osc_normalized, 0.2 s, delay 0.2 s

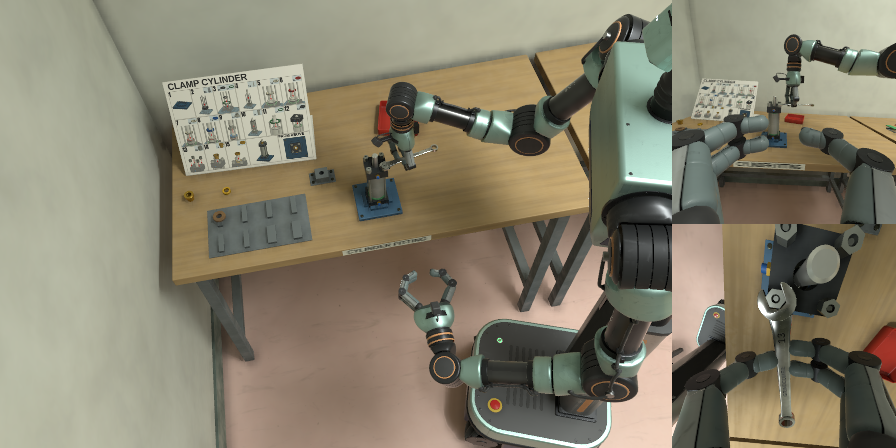R 524 -268 1022, -1 -1 -100, 56 -83 0, 9, tips 0 -14 130, 12 12 131, -12 11 130. L 422 95 1081, 37 -92 11, -93 -37 0, 29, tips 0 24 129, 12 -23 131, -12 -23 131. Base. Camera 371 761 2317, 19 -52 -84, -97 -21 -9

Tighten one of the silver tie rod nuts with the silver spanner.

[-0.008, 0.016, -0.003, 0.000, 0.002, -0.072, 1.00, 0.000, 0.000, 0.000, 0.000, 0.000, 0.000, 0.000, 0.000, 0.000, 0.000, 0.000, 0.000, 0.000, 0.000, 0.000, 0.54, 0.000, 0.000, 0.000, 0.000, 0.000, 0.000, 0.000, 0.000, 0.000, 0.000, 0.000, 0.000]
